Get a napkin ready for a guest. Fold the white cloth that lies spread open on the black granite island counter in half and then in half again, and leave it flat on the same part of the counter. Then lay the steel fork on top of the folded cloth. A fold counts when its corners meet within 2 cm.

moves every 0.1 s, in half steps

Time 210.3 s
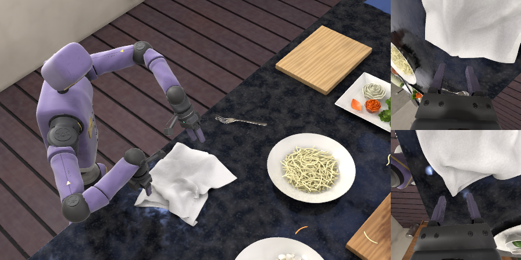C549 R435847487499600507583505444041e395802444 L481844536536587466437550560041e432794598

R498494517492466496500e530490511
R499494511492474496500
R499494508493480498500
R498496507494486499500
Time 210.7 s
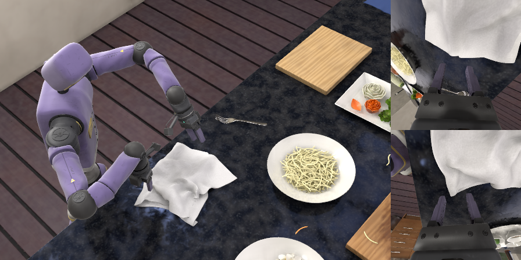C549 R435846490500600501592501461041e400800445 L481844536536587466437550560041e432794598

hold
R497498503500498500500
hold
hold
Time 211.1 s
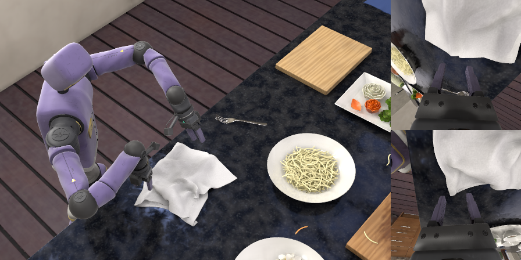C549 R435846490500600500593500463041e400800446 L481844536536587466437550560041e432794598

L487502506505496506504
L476504509509492514503
L469504510512490518500e502486480
L465506511515488521500
